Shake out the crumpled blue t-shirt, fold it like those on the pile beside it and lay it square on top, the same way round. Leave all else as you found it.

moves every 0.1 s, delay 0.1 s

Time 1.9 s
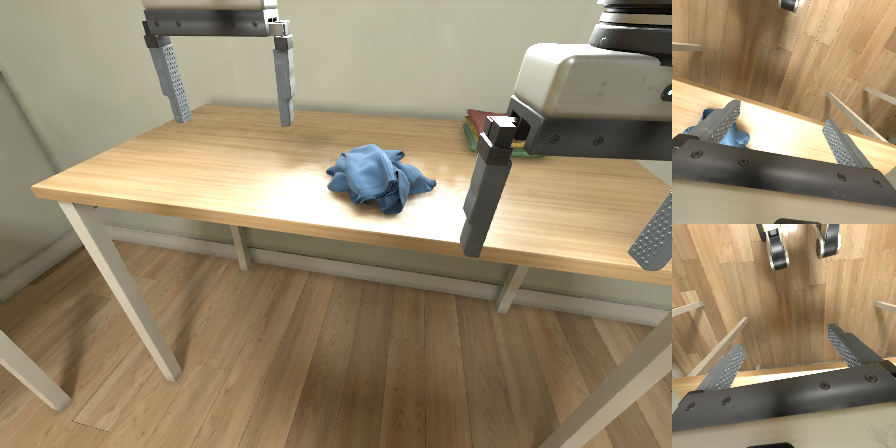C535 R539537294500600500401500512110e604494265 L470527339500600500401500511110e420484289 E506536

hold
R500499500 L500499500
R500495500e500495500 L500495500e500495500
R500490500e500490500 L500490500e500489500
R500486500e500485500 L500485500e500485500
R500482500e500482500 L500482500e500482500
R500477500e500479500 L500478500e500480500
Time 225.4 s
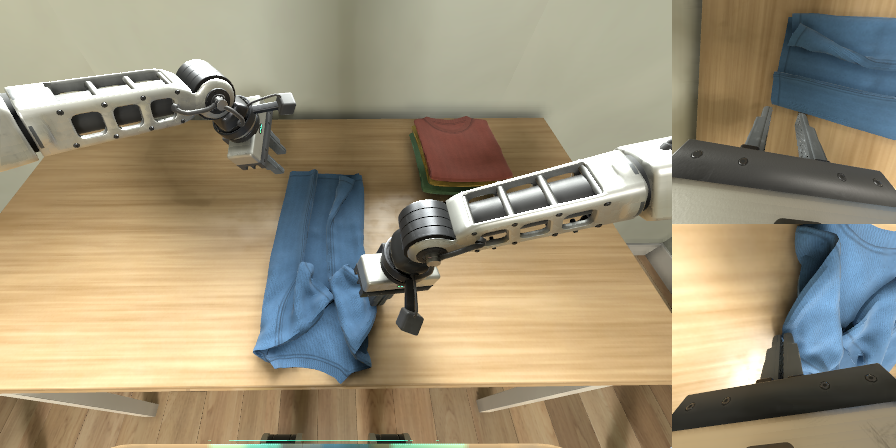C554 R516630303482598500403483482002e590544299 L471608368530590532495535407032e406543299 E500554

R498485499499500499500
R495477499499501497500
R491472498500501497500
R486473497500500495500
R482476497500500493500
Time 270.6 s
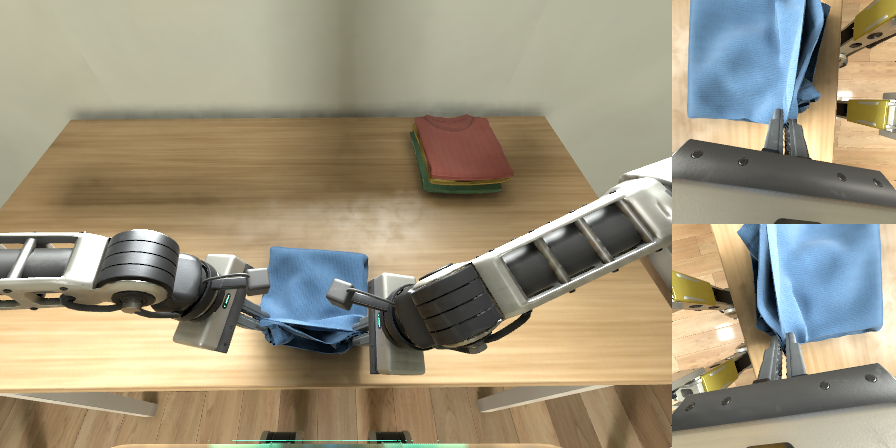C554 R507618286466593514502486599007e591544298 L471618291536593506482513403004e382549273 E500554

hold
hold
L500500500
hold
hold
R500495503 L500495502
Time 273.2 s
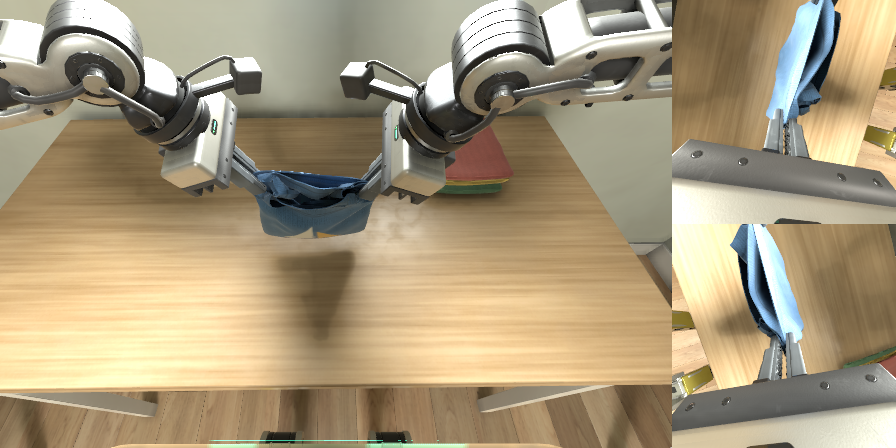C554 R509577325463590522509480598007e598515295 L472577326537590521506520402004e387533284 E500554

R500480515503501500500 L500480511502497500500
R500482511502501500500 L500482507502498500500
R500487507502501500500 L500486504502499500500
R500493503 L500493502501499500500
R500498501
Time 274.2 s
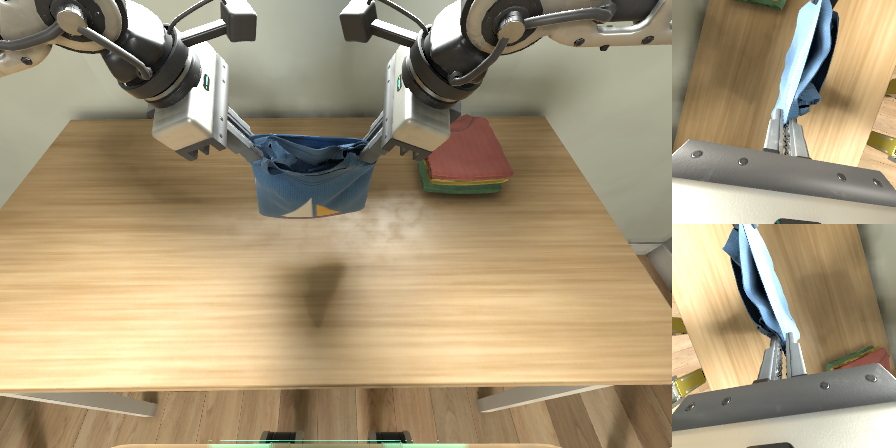C554 R509569330464589526510476597007e597511295 L473569330536590526510524403004e388530286 E500554

hold
hold
hold
hold
hold
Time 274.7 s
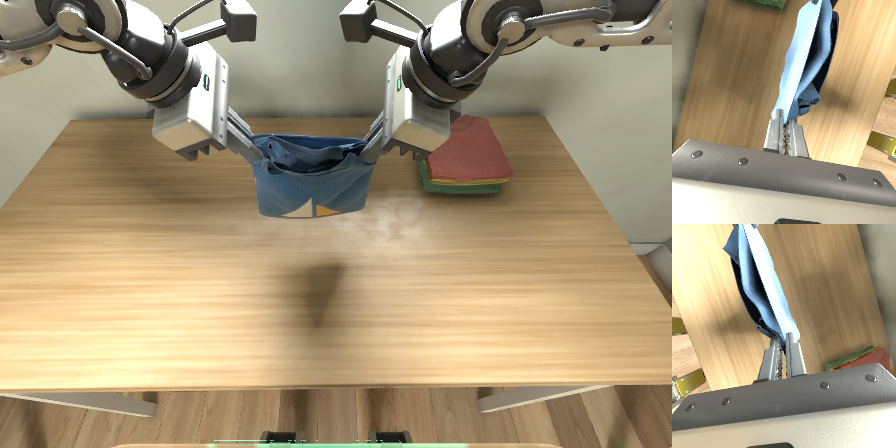C554 R509569330464589526510476597007e597511295 L473569330536590526510524403004e388530286 E500554

hold
hold
hold
hold
hold
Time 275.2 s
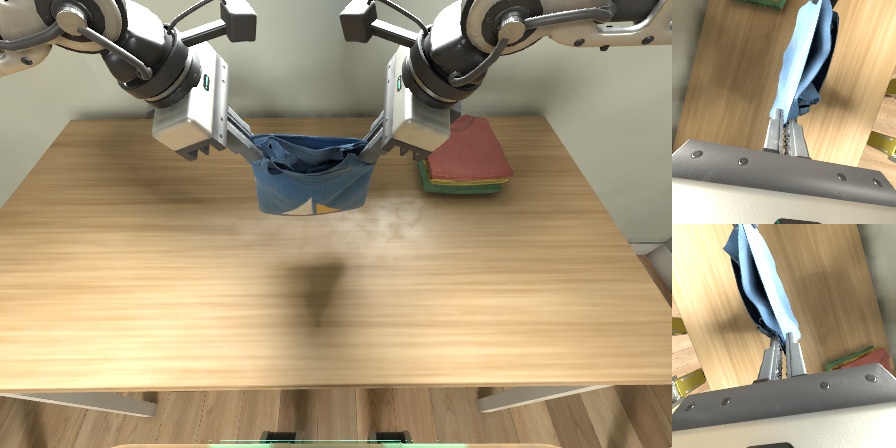C554 R509569330464589526510476597007e597511295 L472569330536590526510524403004e388530286 E500554

hold
hold
hold
hold
hold
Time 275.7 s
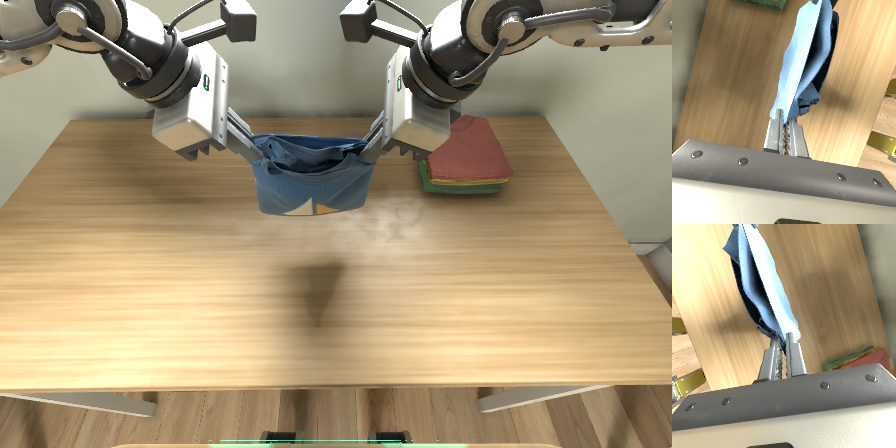C554 R509569330464589526510476597007e597511295 L472569330536590526510524403004e388530286 E500554

hold
B495500500
B486500500
B475500500
B464500500
B455500500
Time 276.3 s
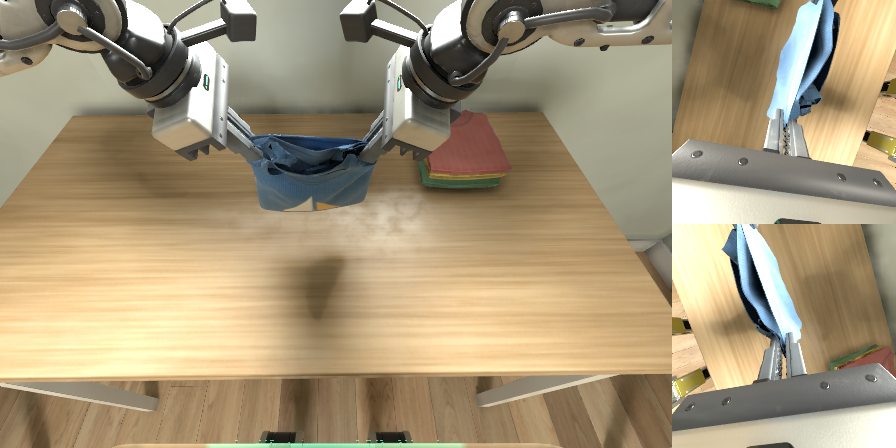C554 R509569330464589526510476597007e597511292 L472569330536590525510523403004e388530283 E500554

B448500500
B442500499
B438500499
B436500500
B435500500
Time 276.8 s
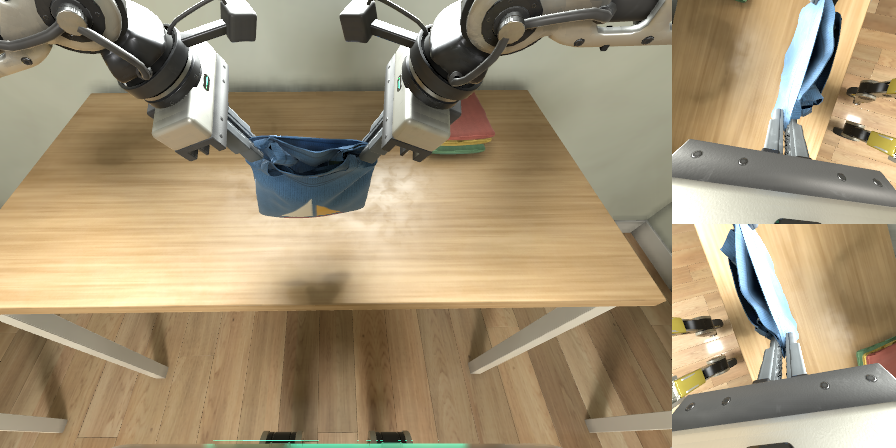C554 R509569330464589526510476597007e597511294 L473569330536590526510524403004e388530286 E500554

B436500500
B438500500
B443500500
B450500500
B458500500
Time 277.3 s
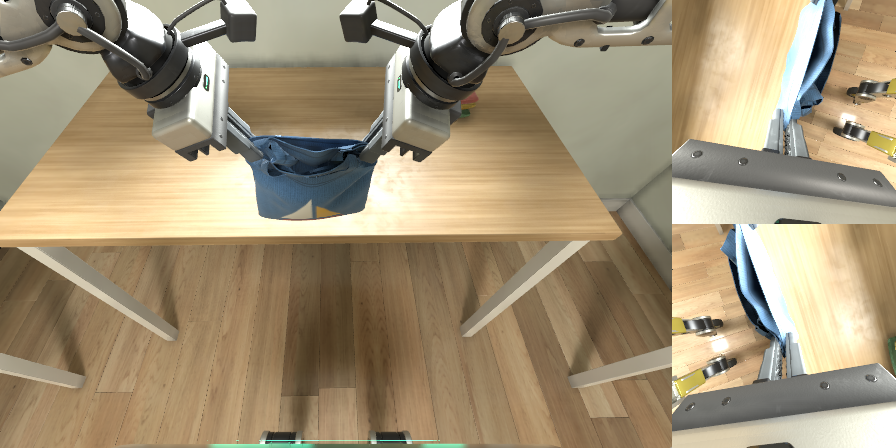C554 R509569330464589526510476596007e597511295 L472569330536590526510524403004e388530286 E500554

B467500499
B477500499
B487500500
B496500498
B502500491
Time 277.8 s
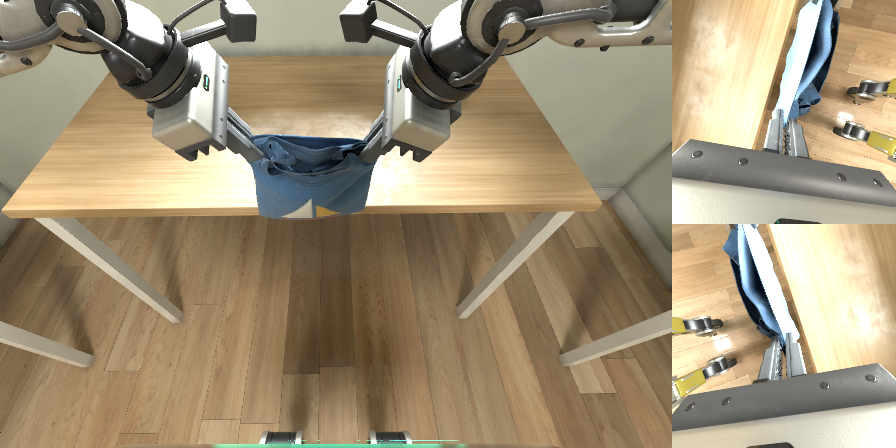C554 R509569330464589526510476596007e597511295 L472569330536590526510524403004e388530286 E500554

B504500481
B504500470
R501500500 B504500459
L501500500 B505500450
R501500500 B507500443
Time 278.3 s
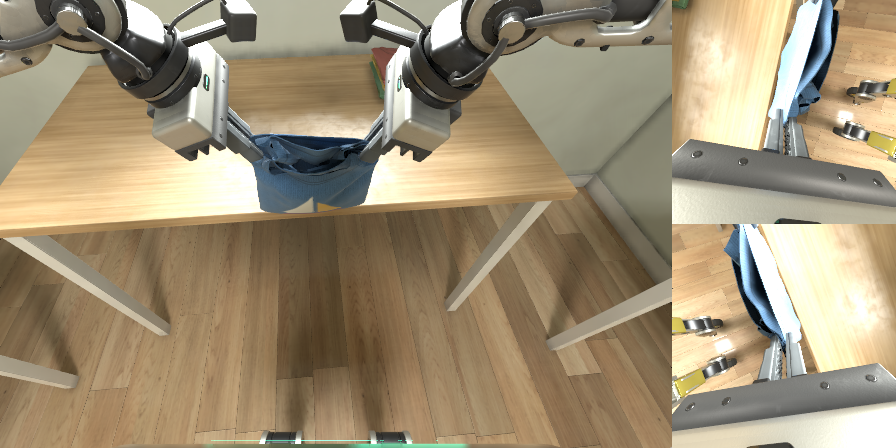C554 R509569330464589526510476596007e599511293 L473569330536590526510524403004e389530289 E500554

R501500500 L501500500 B508499436
B509499430
L501499500500501500500 B509499426
B509499424
B509499423
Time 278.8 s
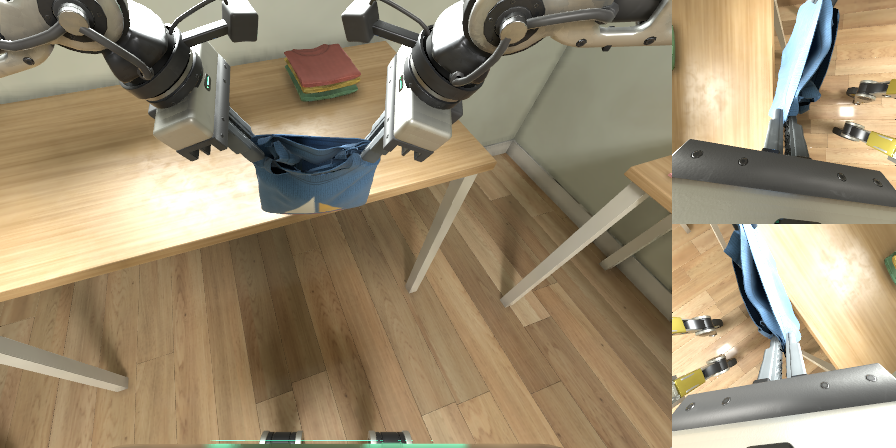C554 R509569330464589526510476596007e597511294 L473569330536590525510523403004e388530286 E500554

B510500423
B509500425
R500500500 B509499429
B508499435
B507500441
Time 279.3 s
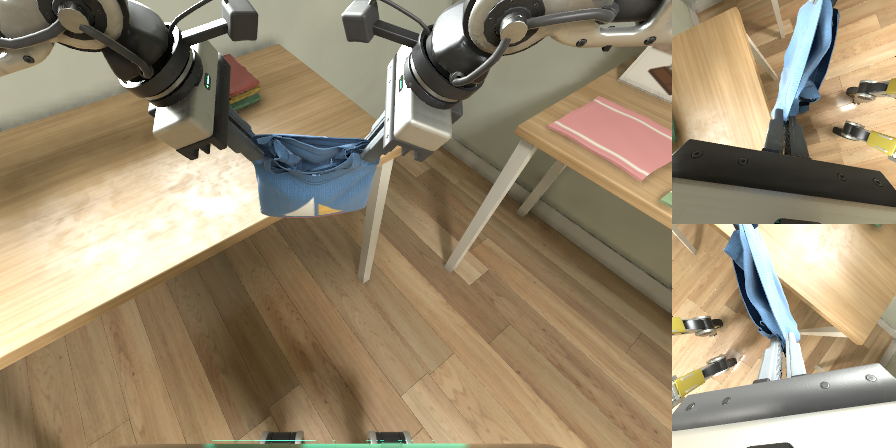C554 R509569330464589526510476596007e598511294 L473569330536590525509523403004e388530286 E500554

B506500448
B506500457
B505500467
R499500500 L499500500 B503500478
B501500488
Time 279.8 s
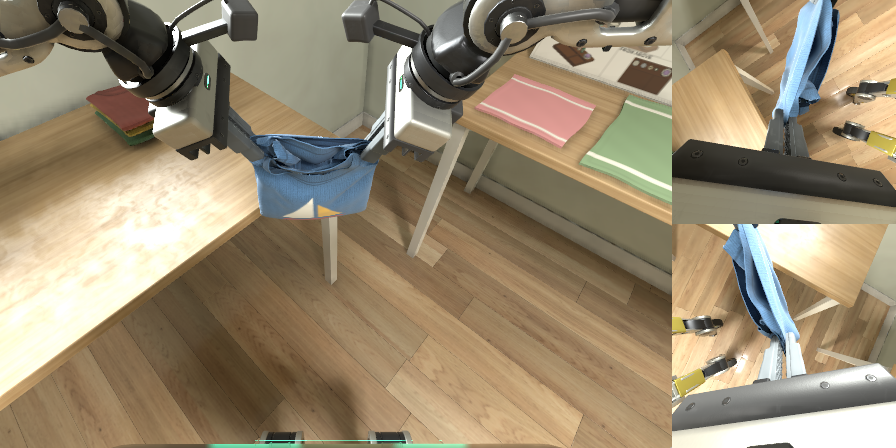C554 R509569330463589526510476597007e598511294 L473569330536590525509523403004e388530287 E500554

B503500496
L499500499 B512500500
B525500501
R499501503499500500500 B538500500
B549500499
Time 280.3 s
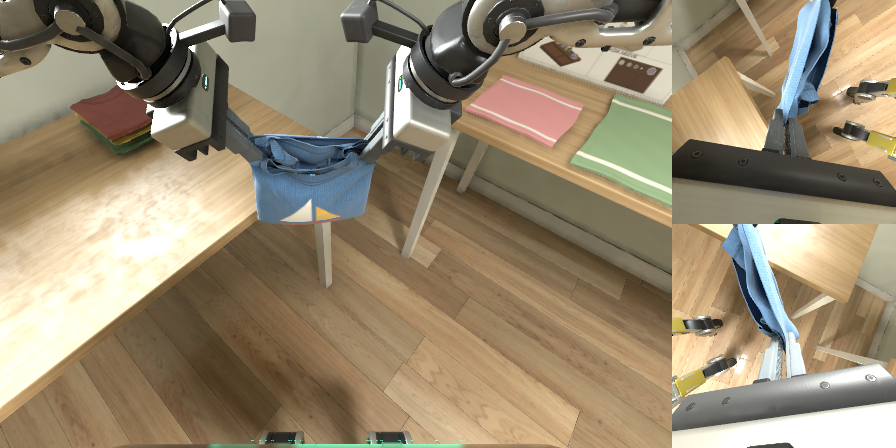C554 R509569330464589526510476596007e597511298 L472569330536590526509524403004e388530289 E500554

R500501501 B556500499
B560500500
B561500500
B559500499
B554500499
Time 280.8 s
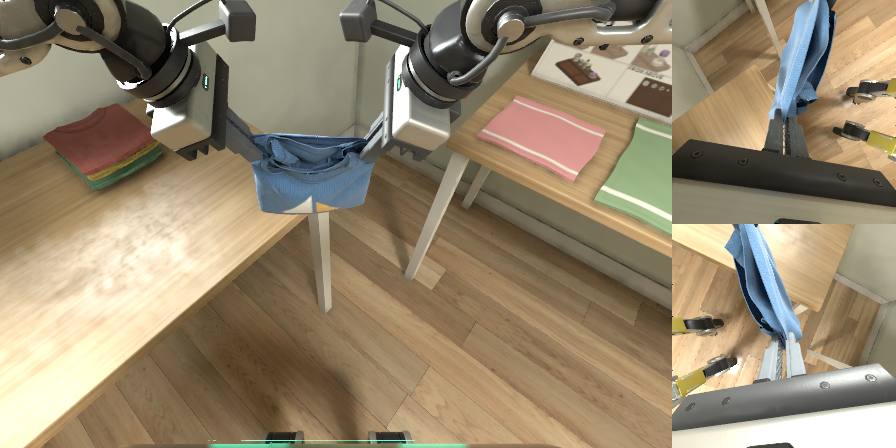C554 R509569330464590526510476597007e597511298 L472569330536590525509523403004e388530289 E500554

B547500500
B537500500
B524500500
B511500500
hold
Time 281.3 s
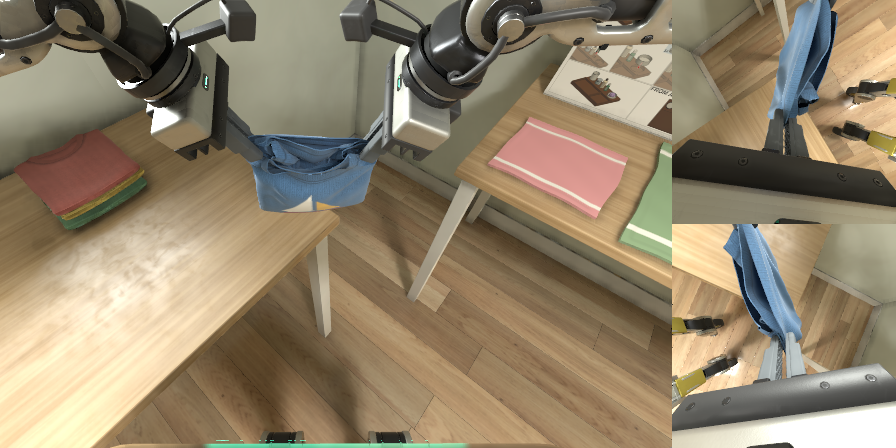C554 R509569330464590525510477597007e597511294 L472569330536590525509523403004e388530285 E500554

hold
hold
hold
hold
hold
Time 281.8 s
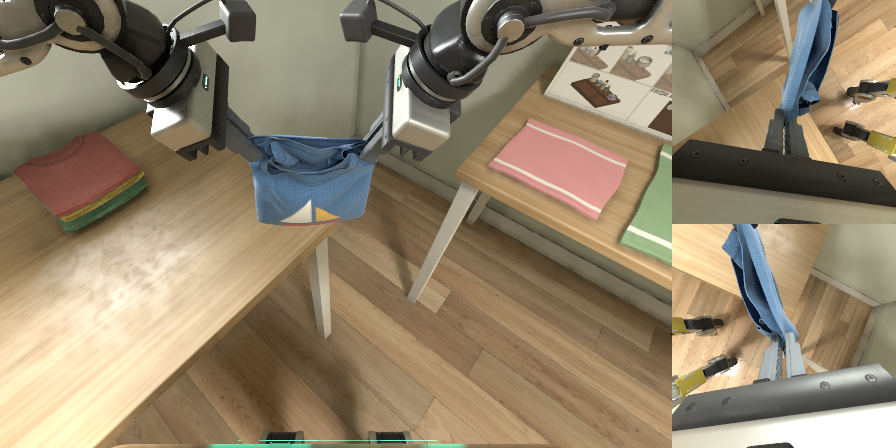C554 R509569330464590526510476597007e597511295 L472569330536590525509523403004e388530286 E500554

hold
hold
hold
hold
hold
